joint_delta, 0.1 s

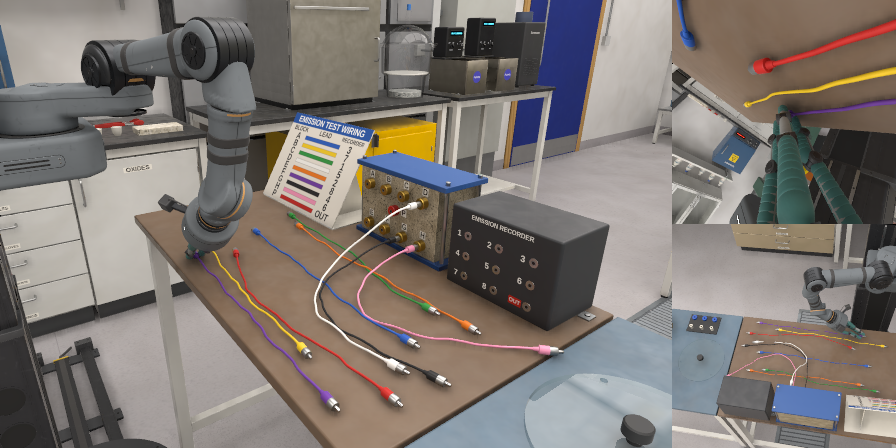R joints 21 51 75 117 12 45 -108, 297 -88 20, 2 77 -64, -2 -64 -77, 16. Torso joints 926. Base. Camera 2 -1072 473, 53 77 -37, 82 -57 0

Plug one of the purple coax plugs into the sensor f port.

R497499484510500505501485
